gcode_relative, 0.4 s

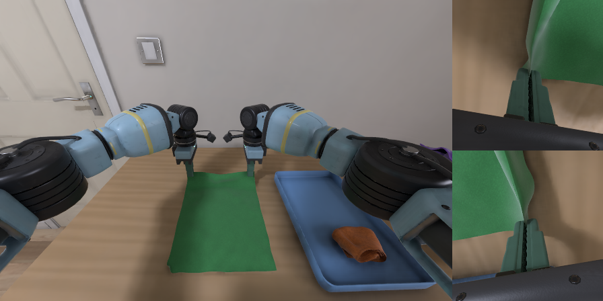R 677 -88 814, -4 0 -100, 100 1 -4, 2. L 675 131 813, -5 0 -100, -100 -1 5, 2. Base. Head 0 32. Camera 249 0 1176, 85 0 -53, 0 -100 0

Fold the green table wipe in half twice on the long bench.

T1 G91 G1 X14.9 Y-0.1 Z-26.3 A0.2 B-1.2 C0.1 S0.9
T2 G91 G1 X13.9 Y0.4 Z-25.1 A-0.1 B-1.2 C0.0 S0.8
